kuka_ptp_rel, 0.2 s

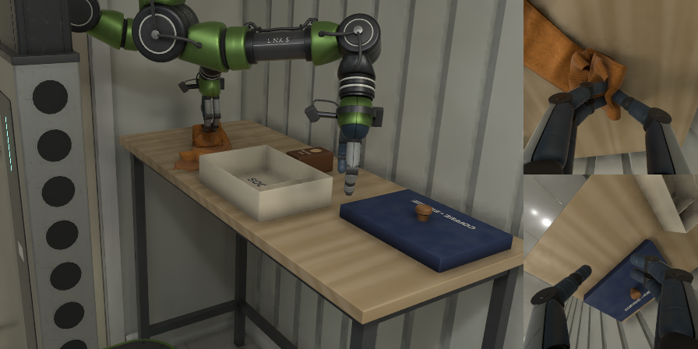R joints 44 -7 104 -30 -93 -98, 304 -475 137, 10 14 -98, 60 78 17, 55, tips 0 -36 146, 12 35 146, -12 36 146. L joints -18 -12 92 -41 -86 -79, 377 202 55, 1 2 -100, 22 97 2, 5, tips 0 10 143, 12 -12 145, -12 -11 145. Torso joints 842. Base. Camera -376 -1239 497, 51 79 -34, 85 -53 3

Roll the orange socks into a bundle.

R: PTP_REL {A1 -0.04, A2 0.04, A3 -0.05, A4 -0.01, A5 -0.01, A6 0.03}
R: GRIP(54.6)
L: PTP_REL {A1 -0.68, A2 -1.38, A3 4.07, A4 0.56, A5 -0.48, A6 -3.11}
L: GRIP(0.0)
